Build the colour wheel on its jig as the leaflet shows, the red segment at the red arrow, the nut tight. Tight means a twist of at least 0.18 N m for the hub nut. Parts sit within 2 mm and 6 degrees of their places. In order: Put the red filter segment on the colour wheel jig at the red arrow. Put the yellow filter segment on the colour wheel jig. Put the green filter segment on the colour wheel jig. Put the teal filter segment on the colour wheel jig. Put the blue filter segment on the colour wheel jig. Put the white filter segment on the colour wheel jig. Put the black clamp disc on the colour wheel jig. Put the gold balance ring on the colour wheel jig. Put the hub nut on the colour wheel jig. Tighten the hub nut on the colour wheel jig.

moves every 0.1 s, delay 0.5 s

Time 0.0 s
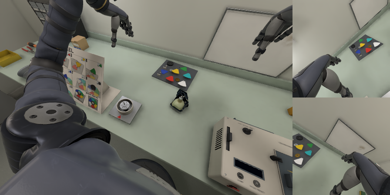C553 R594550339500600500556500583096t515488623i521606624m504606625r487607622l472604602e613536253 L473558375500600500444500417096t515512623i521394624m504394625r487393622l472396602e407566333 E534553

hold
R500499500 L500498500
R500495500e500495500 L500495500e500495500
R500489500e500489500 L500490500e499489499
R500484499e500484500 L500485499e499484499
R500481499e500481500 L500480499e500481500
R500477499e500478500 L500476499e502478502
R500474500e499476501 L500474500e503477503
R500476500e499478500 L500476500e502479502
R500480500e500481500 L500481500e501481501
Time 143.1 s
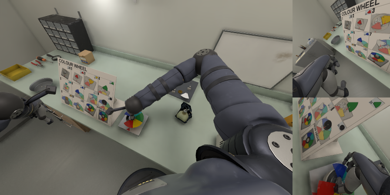C550 R477639335500600494471505596028t517518607i516577608m507545563r490544556l478542551e554559341 L393607312500600500569500428030t516484607i516422607m506457574r490460566l479461560e370583228 E476550

R501502500
hold
hold
hold
hold
R501501501
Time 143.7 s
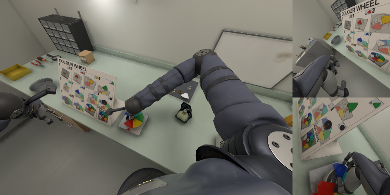C550 R477639335500600495471505596028t516518607i516577608m507545563r490544556l478542551e554559341 L393607312500600500569500428030t516484607i516422607m506457574r490460566l479461560e370583228 E476550

R501500501500500499500
R501500500501500496500
R500500500503501493500
R500500500503501492500e480495500
R501500500503500492500
R501500500502500495500
hold
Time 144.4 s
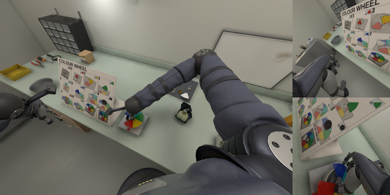C550 R477639335501600495472505596028t517518607i516577608m507545563r490544556l478542551e553559341 L393607312500600500569500428030t516484607i516422607m506457574r490460566l479461560e370583228 E476550

R500500501
R500501501
hold
R500502501
hold
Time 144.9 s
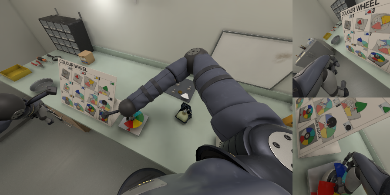C550 R477640335513599499473504596027t516518607i516577608m507545563r490544556l478542551e546558341 L393608312500600500569500428030t516484607i516422607m506457574r490460566l479461560e370583228 E476550

hold
Rt498503499i501493497
hold
hold
R500500500
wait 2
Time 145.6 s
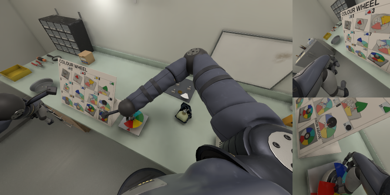C550 R477640335513599499473504596027t516518606i516577608m507545563r490544556l478542551e545558341 L393608312500600500569500428030t516484607i516422607m506457574r490460566l479461560e370583228 E476550

hold
hold
hold
hold
hold
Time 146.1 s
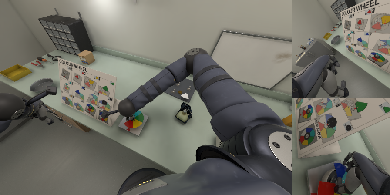C550 R477640335513599499473504596028t516518607i516577608m507545563r490544556l478542551e545558341 L393608312500600500569500428030t516484607i516422607m506457574r490460566l479461560e370583228 E476550

Ri501495499
Rt499501500i500499500
Rt500499500i500501500
Rt500498500i500502500
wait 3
Rt499498501
hold
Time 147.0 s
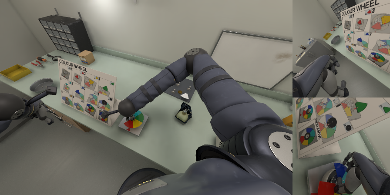C550 R477640335513599499473504596028t516518607i516577608m507545563r490544556l478542551e545558341 L393608312500600500569500428030t516484607i516422607m506457574r490460566l479461560e370583228 E476550

R501500500
R501499500
R501497500500500504500
R501496500501500508500
R501495499501500509500
R501493499500500508500
R501489500500499505500t498499500
R501487501
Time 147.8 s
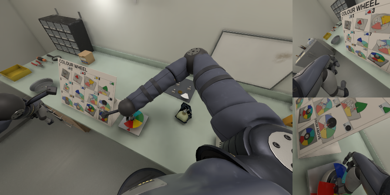C550 R477640335513599499473504596030t516516607i516579608m507545563r490544556l478542551e545558341 L393608312500600500569500428030t516484607i516422607m506457574r490460566l479461560e370583228 E476550

R501491500
R501497500t498500499
Rt501501500m500499504r500499502l500499501
Rr500500503
Rm500499504r500499502
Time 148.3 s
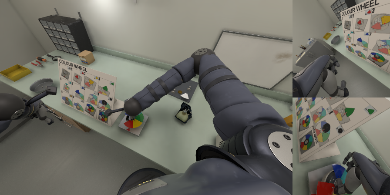C550 R476636335500600500473500596031t516515608i516579608m507545563r490544556l478542551e552558341 L393608312500600500569500428030t516484607i516422607m506457574r490460566l479461560e370583227 E476550

Rt501500500m500500505r500500502l501499505
Rm500500506r500497504l501499505
Rr500499504l501499503
Rm500500504l501499503
Rr500500502l501499503
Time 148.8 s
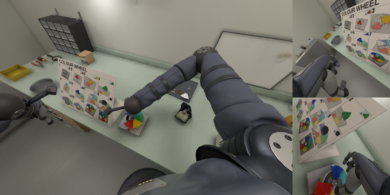C550 R477634335500600500473500596031t515515608i516579608m507544566r490543558l478541551e553557341 L393608312500600500569500428030t516484607i516422607m506457574r490460566l479461560e370583227 E476550

R500499500500499500500r500500502
R499496500500494500500r500500502
R499494500500488501500r500500502l500500501e511489500
R498496499500479502500
R497498497500471502500r500499501
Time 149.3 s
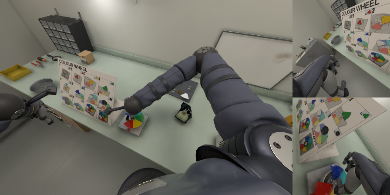C550 R477634335500600500473500596030t516516608i516579608m507544573r490541562l478539556e553557341 L393608312500600500569500428030t516484607i516422607m506457574r490460566l479461560e370583228 E476550

R495499497500467502500r500499501
R495499498500466503500e522487496
R494499498500466503500
R494499497501466503500
R494500497501467503500
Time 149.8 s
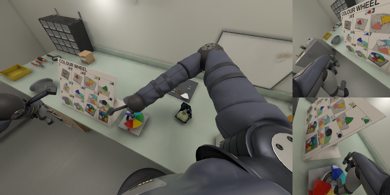C550 R476632335499600500456499590030t516516608i516579608m507544574r490541565l479539559e558553341 L393608312500600500569500428030t516484607i516422607m506457574r490460566l479461560e370583228 E476550

R495500497501467503500
R494501497501468503500
R494502498501472503500
R496501499501481502500
R499500500501489501500
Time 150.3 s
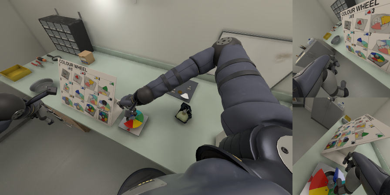C550 R473632334495600499412496547030t516516608i516579608m507544574r490540566l479539559e567547339 L393608312500600500569500428030t516484607i516422607m506457574r490460566l479461560e370583228 E476550

R500501500500492501500e488492498
R501502500500493501500
R501502499500493500500e500503501
R500503499501493500500
R500507500501493501500
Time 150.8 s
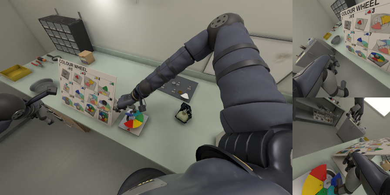C550 R470633332491600498400491499030t516516608i516579608m507544574r490540566l479539559e555531338 L393608312500600500569500428030t516484607i516422607m506457574r490460566l479461560e370583227 E476550

R501510500500494501500
R500509500
R499506500500499500500
R499503500
hold
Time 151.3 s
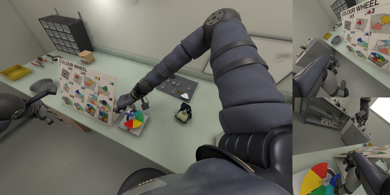C550 R470633332490600498402490485030t516516608i516579608m507544574r490540566l479539559e552530338 L393608312500600500569500428030t516484607i516422607m506457574r490460566l479461560e370583227 E476550

hold
hold
hold
hold
hold
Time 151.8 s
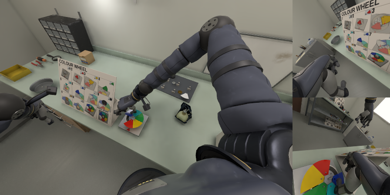C550 R470637332490599497403490478030t516516608i516579608m507544574r490540566l479539559e552534339 L393608312500600500569500428030t516484607i516422607m506457574r490460566l479461560e370583227 E476550

R500501500
R500502500
R500503499
R500503499
hold
R501502500
hold
R501502500
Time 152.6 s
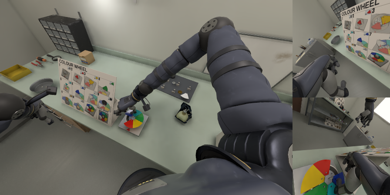C550 R470638332490599497403490478030t516516608i516579608m507544574r490540566l479539559e551535339 L393608312500600500569500428030t516484607i516422607m506457574r490460566l479461560e370583228 E476550

hold
Rt500499500
R500500500
R500498500
R500497500
R500496500
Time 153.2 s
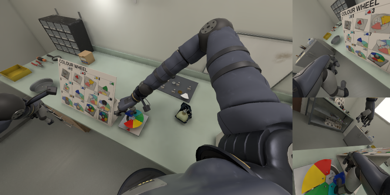C550 R470639332490599498403490478030t516516607i516579608m507544574r490540566l479539559e551536339 L393608312500600500569500428030t516484607i516422607m506457574r490460566l479461560e370583228 E476550

hold
hold
hold
hold
hold
hold
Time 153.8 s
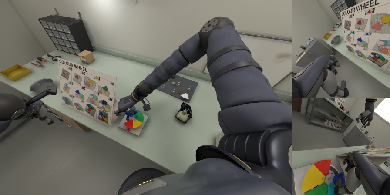C550 R470638332490599498403490478031t516515607i516579608m507544574r490540566l479539559e552535339 L393608312500600500569500428030t516484607i516422607m506457574r490460566l479461560e370583228 E476550

hold
R504500504500502500500
R507500508500504500500
R509500510500506500500
R509500510500506500500
R507500508500505500500
R504500505500503500500
R502500502
R501500501
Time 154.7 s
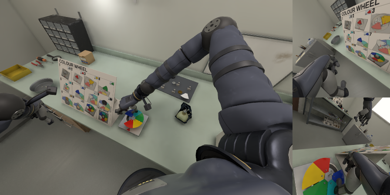C550 R472638334490599498402490482031t516515607i516579608m507544574r490540566l479539559e554535339 L393608312500600500569500428030t516484607i516422607m506457574r490460566l479461560e370583228 E476550

hold
hold
hold
R500501500
R500503500
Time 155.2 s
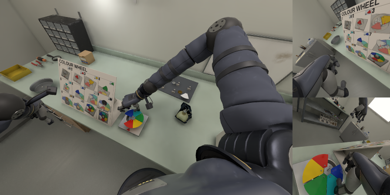C550 R475638337490599498401489488031t516515607i516579608m507544574r490540566l479539559e557535339 L393608312500600500569500428030t516484607i516422607m506457574r490460566l479461560e370583228 E476550

R501503500
R501503500
R500502500
R499502500
R500500500
Rt500501500
R500500500
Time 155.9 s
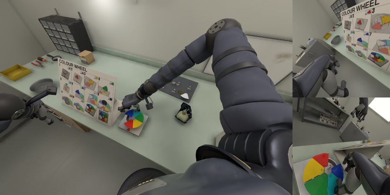C550 R475639337490599498401490488031t516515607i516579608m507544574r490540566l479539559e557536339 L393608312500600500569500428030t516484607i516422607m506457574r490460566l479461560e370583227 E476550

hold
hold
hold
hold
R499500500
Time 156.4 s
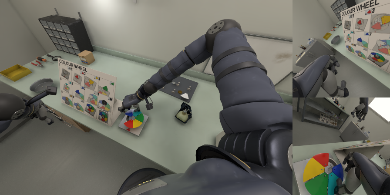C550 R475639337490599499401490488030t516516607i516579608m507544574r490540566l479539559e557536339 L393608312500600500569500428030t516484607i516422607m506457574r490460566l479461560e370583228 E476550

R498500500
R497500499t500499500
R497500499
R497499499
R498499500
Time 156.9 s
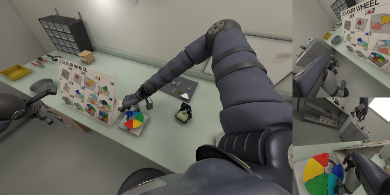C550 R475639337490599499401490488030t516516607i516579608m507544574r490540566l479539559e557536339 L393608312500600500569500428030t516484607i516422607m506457574r490460566l479461560e370583228 E476550

R498500500
R498500500
hold
hold
hold
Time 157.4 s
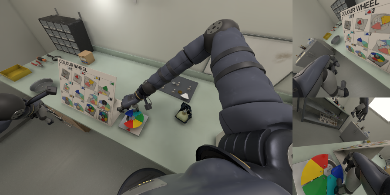C550 R473639337490599498401490488031t516515607i516579608m507544574r490540566l479539559e556536339 L393608312500600500569500428030t516484607i516422607m506457574r490460566l479461560e370583228 E476550

hold
R502499500
R504497500
R503496500
R502495500
R501496500
R500497500
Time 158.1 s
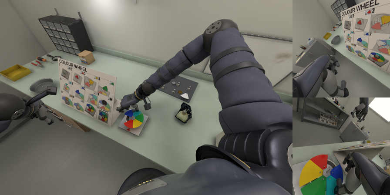C550 R473639337490599499401489488031t516515607i516579608m507544574r490540566l479539559e555536339 L393608312500600500569500428030t516484607i516422607m506457574r490460566l479461560e370583228 E476550

hold
hold
hold
hold
hold
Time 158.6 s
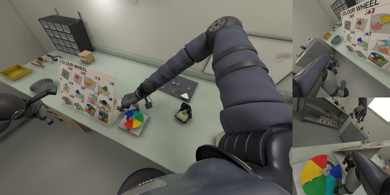C550 R474637337489599499401489488031t516515607i516579608m507544574r490540566l479539559e557534338 L393608312500600500569500428030t516484607i516422607m506457574r490460566l479461560e370583228 E476550

R500492499499504499500
R500485499499508499500
R499487497499509499500
R499495495499509499500
R500500495498508498500
R501500495498507498500e503502500
R500500495499507498500e505504501
R501500494499508498500e505505501
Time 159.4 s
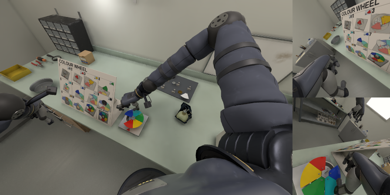C550 R474634337490600498401490494031t516515607i516579608m507544574r490540566l479539559e557531337 L393608312500600500569500428030t516484607i516422607m506457574r490460566l479461560e370583227 E476550

R500499494499508499500e504504501
R500500494499508499500e504505501
R500500495499507499500e504505501
R499500491498513497500e505512502
R498499484497524495500e509527505
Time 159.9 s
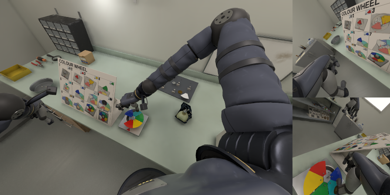C550 R474632335493600497400493507031t516515607i516579608m507544574r490540566l479539559e558530337 L393608312500600500569500428030t516484607i516422607m506457574r490460566l479461560e370583227 E476550

R500499477496532493500e503535506
R501499476496535492500
R500500477498533492500
R498501480499529492500
R498505484499524493500e464507502
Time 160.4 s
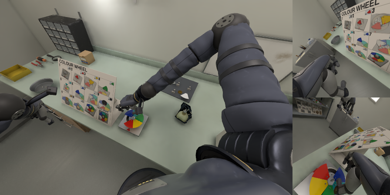C550 R474632331495600495403497526031t516515607i516579608m507544574r490540566l479539559e560534338 L393608312500600500569500428030t516484607i516422607m506457574r490460566l479461560e370583227 E476550

R499511491500516495500e473509501
R500514497500509497500e483511500
R500512500500504499500e491507500
R500507500e496503500
R500503499
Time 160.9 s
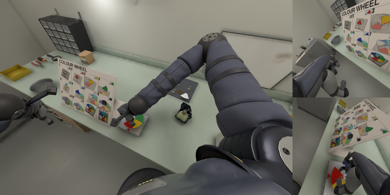C550 R474632320503599490431510571031t516515607i516579608m507544574r490540566l479539559e552546341 L392608312500600500569500428030t516484607i516422607m506457574r490460566l479461560e370583227 E476550

hold
hold
hold
hold
hold
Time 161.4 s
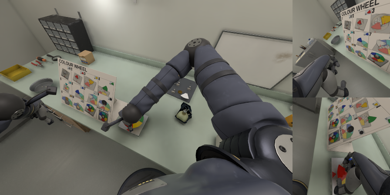C550 R474637316507599488448514585031t516515607i516579608m507544574r490540566l479539559e544550341 L393608312500600500569500428030t516484607i516422607m506457574r490460566l479461560e370583227 E476550

hold
R501501499
R501502498500499500500
R501503498
R500503499
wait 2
R501500499
R502500498
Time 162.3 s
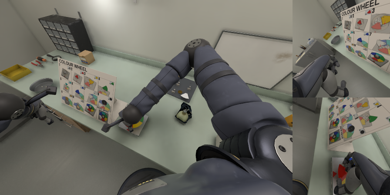C550 R474638316507599488448514584031t516515607i516579608m507544574r490540566l479539559e544550341 L393607312500600500569500428030t516484607i516422607m506457574r490460566l479461560e370583228 E476550

R502500497500499500500
R502500497500498500500
R501501498500497500500
R501501499500497500500
R501500500500497500500
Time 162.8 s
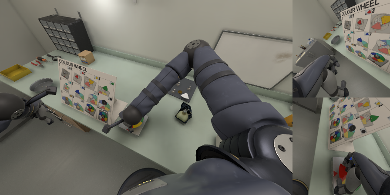C550 R474639316507599488448514584031t516515607i516579608m507544574r490540566l479539559e543551341 L393607312500600500569500428030t516484607i516422607m506457574r490460566l479461560e370583228 E476550

R502499500500497500500
R501500500500497500500
R501500500500498500500
hold
hold
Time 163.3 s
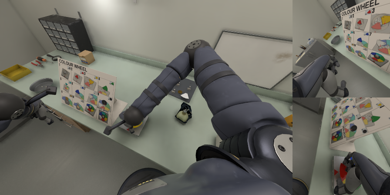C550 R475639315508599488444514582031t516515607i516579608m507544574r490540566l479539559e544551341 L393607312500600500569500428030t516484607i516422607m506457574r490460566l479461560e370583228 E476550

R499499501
R498499502
hold
R499500501
hold
hold
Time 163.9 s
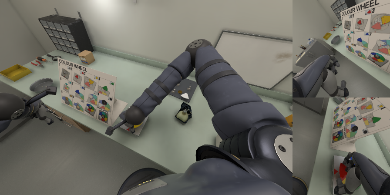C550 R475639315508599489441514580031t516515607i516579608m507544574r490540566l479539559e545550341 L393607312500600500569500428030t516484607i516422607m506457574r490460566l479461560e370583228 E476550

hold
R501489499 L500495500
R502476500 L500490500
R508463503501503500500e514473498 L501488499
R516457506502506500500e521467496 L501488499
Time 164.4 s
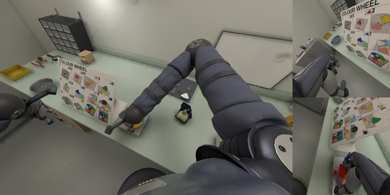C550 R475639315508599489441514580031t516515607i516579608m507544574r490540566l479539559e545550341 L393607312500600500569500428030t516484607i516422607m506457574r490460566l479461560e370583228 E476550

R529462514502509500500e537471494 L501487500
R540471522502510500500e553480491 L501487501
R547479528502510500500e561488486 L501488501
R548484529503510501500e563494482 L501488501
R547487527503511501500e559499478 L500488500
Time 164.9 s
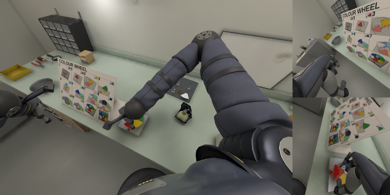C550 R477627316508599490444513581031t516515607i516579608m507544574r490540566l479539559e548544341 L393604312500600500569500428030t516484607i516422607m506457574r490460566l479461560e370582228 E476550

R545488526502511500500e557505475 L499489499
R545489527502510500500e558516470 L499491499
R546489528503510500500e553520467 L499493500
R547489528503511500500
R547489528502511500500
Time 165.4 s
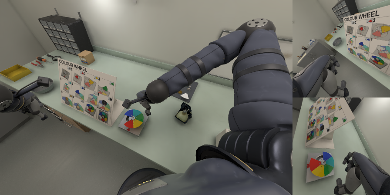C550 R499614329504600493459508591031t516515607i516579608m507544574r490540566l479539559e576535334 L393598312500600500569500428030t516484607i516422607m506457574r490460566l479461560e369580231 E476550

R545490526502510501500
R543490525502510501500
R539491523502509501500
R534492520502507500500
R528494516502506500500
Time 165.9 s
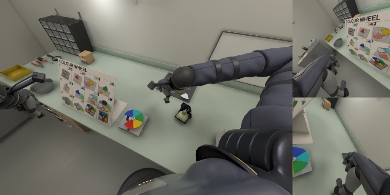C550 R524609344502600496478504598031t516515607i516579608m507544574r490540566l479539559e605542317 L392594312500600500569500428030t516484607i516422607m506457574r490460566l479461560e369579232 E476550

R522495512501504500500
R514496507501502500500
R508497504 L500499500
R504498502
R501499501
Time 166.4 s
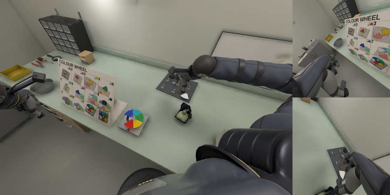C550 R544604356500600499494501600031t516515607i516579608m507544574r490540566l479539559e620552300 L392594312500600500569500428030t516484607i516422607m506457574r490460566l479461560e369579232 E476550

hold
hold
hold
R500496500 L500496500
R500489500e500491501 L500489500e500490501
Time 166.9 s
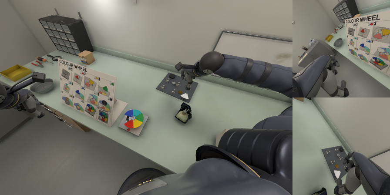C550 R550602359500600500497500600031t516515607i516579608m507544574r490540566l479539559e623555295 L392594312500600500569500428030t516484607i516422607m506457574r490460566l479461560e369579232 E476550

R500481500e500482501 L500481500e500482501
R500475499e500478501 L500475500e500477501
R500476499e500479501 L500476499e500478501
R500478500e500480501 L500479500e500479500
R500481500e500480501 L500481500e500480500
R500480500e500480500 L500480500e500480500
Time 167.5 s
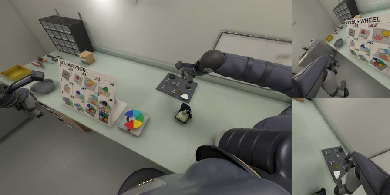C550 R550601359500600500496500600031t516515607i516579608m507544574r490540566l479539559e623556295 L392593312500600500569500428030t516484607i516422607m506457574r490460566l479461560e369579232 E476550

R500481500e500480500 L500480500e500480500
R500480500e500480500 L500480500e500480500
R500481500e500480501 L500480500e500480500
R500483500e500480500 L500483500e500481499
R500489500e500483500 L500489500e500485497
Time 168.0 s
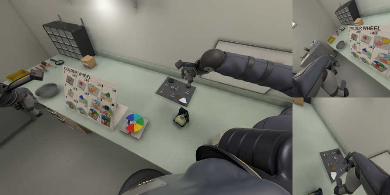C550 R550600359500600500497500600031t516515607i516579608m507544574r490540566l479539559e623556295 L392592312500600500569500428030t516484607i516422607m506457574r490460566l479461560e369579233 E476550

hold
hold
hold
hold
hold
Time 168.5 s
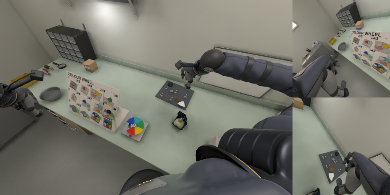C550 R550601359500600500496500600031t516515607i516579608m507544574r490540566l479539559e623555295 L392593312500600500569500428030t516484607i516422607m506457574r490460566l479461560e369579233 E476550

B500500499
B500500493
B500500482
B500500471
R502500500 L502499501 B500500461
B500500453
